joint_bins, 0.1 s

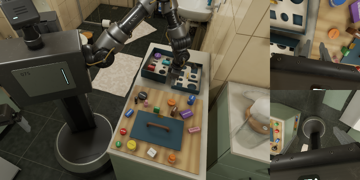R joints 131 19 -85 121 -84 43 -164, 371 -110 330, 0 0 -100, 0 -100 0, 110. L joints 10 136 -72 123 -23 16 -29, 137 642 115, -1 0 -100, 81 -59 -1, 29. Torso joints 644. Camera 741 224 868, -62 18 -77, 28 96 0

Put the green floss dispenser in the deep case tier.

128 128 128 128 128 128 128 255 123 127 142 135 124 123 141 67 128
